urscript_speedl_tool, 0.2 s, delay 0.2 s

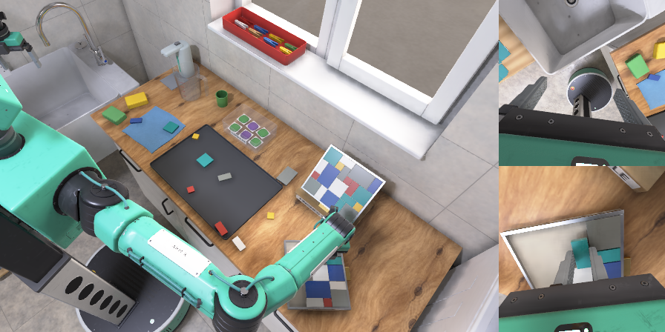R 241 1021 343, 0 100 0, 100 0 -1, 25. L -854 761 975, 0 100 0, 100 0 9, 110. Base. Camera 1065, 0 83 56, 100 0 0

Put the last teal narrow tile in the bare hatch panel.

speedl(in_tool([0.001, -0.001, 0.009, 0.00, 0.00, 0.00]), a=5) # right
rq_move(210) # right
speedl(in_tool([0.000, 0.000, 0.000, 0.00, 0.00, 0.00]), a=5) # left
rq_move(0) # left
set_base([0.000, 0.000, 0.00])
